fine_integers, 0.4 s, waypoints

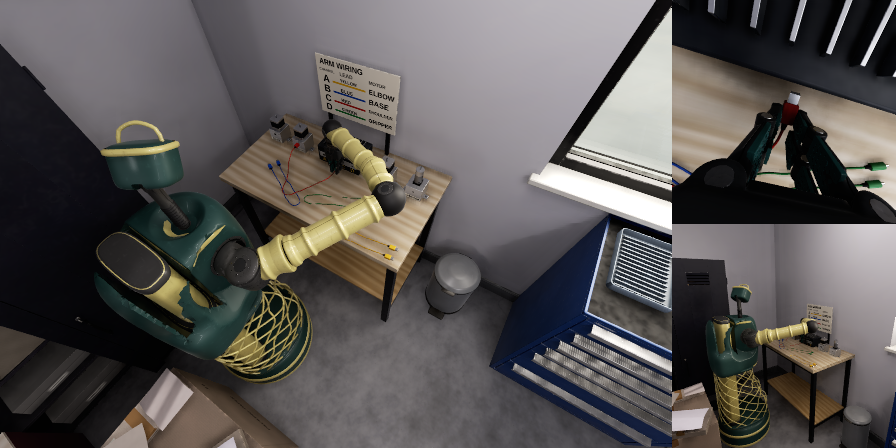R 740 -105 64, 0 0 -100, 2 -100 0, 17. Base. Camera -109 -789 1201, 42 37 -83, 56 -82 -8
74023,-10485,6423,31390,249,-64,1674,0,0,0

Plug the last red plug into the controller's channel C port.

75477,-10369,6413,31386,261,-14,0,-3,1,-3
